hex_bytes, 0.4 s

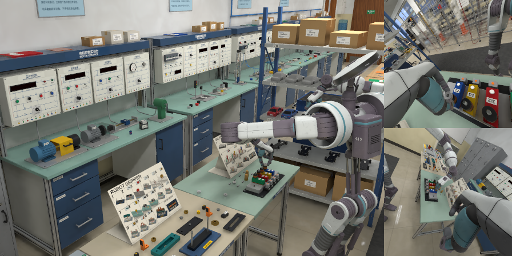R 881 785 2517, 0 100 0, -93 0 -36, 22, tips 24 29 133, 25 88 135, 9 54 92. L 502 1060 2239, 0 100 0, -98 0 -18, 9, tips 21 -37 153, 24 -77 155, 9 -54 80. Base. Camera 1169, 0 34 94, 100 0 0

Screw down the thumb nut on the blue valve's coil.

800800800800800800D0D800800800800800800800800800800800800800800800E197F78E682E7E77208318037F581C800800800
